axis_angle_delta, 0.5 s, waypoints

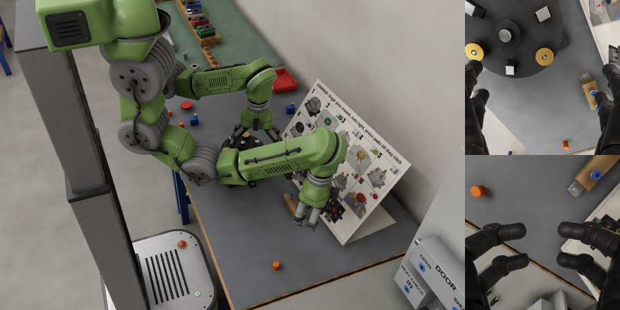R 425 -399 123, 0 0 -100, 76 65 0, 29, tips 18 -23 130, 18 23 131, -18 23 131, -18 -23 130. L 380 -118 146, 0 0 -100, 89 -46 0, 126, tips 18 73 147, 18 -73 147, -18 -73 147, -18 73 147. Base. Camera 8 -968 1012, 24 68 -70, 94 -34 -1

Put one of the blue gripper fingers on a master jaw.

right position: 0.0 0.0 0.0; gripper: 2.9; thumb: 0.0 0.0 0.0; index: 0.0 0.0 0.0; middle: 0.0 0.0 -0.1; ring: 0.0 0.0 0.0
left position: 1.8 7.4 0.1; rotation: 0.00 0.01 1.00 3.9; gripper: 9.1; thumb: 0.0 -1.7 0.0; index: 0.0 2.3 0.0; middle: 0.0 2.2 0.0; ring: 0.0 -2.3 0.0
base: 0.0 0.0 0.0
